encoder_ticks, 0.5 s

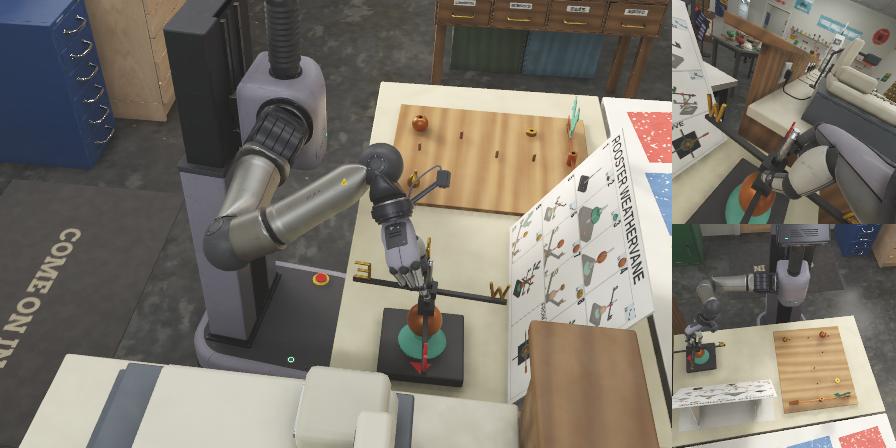R joints 152 93 61 113 -128 -104 95, 422 -470 957, 44 -3 -90, 10 -99 8, 12, tips 15 22 104, 12 55 106, 6 38 53, -8 36 47. Torso joints 573. Base. Camera 486 -1252 1799, -19 71 -67, 97 25 -1
3772,3112,2747,3331,590,869,3130,12,15,22,104,12,55,106,6,38,53,-8,36,47,573,0,0,2048

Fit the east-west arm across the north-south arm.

3754,3148,2729,3361,565,890,3146,0,16,39,99,15,37,100,6,38,53,-8,36,47,573,0,0,2048
